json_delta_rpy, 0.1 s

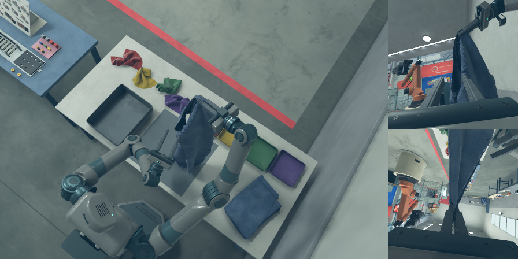R 696 -68 1834, 18 93 -31, -98 18 -3, 5. L 569 -14 1569, 88 13 46, 15 -99 -1, 56. Base. Camera 205 -327 2976, 30 16 -94, 59 -80 5

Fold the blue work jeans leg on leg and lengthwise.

{"right": {"grip": 0.05}, "left": {"position": {"x": 0.3, "y": 0.3, "z": 1.4}}}
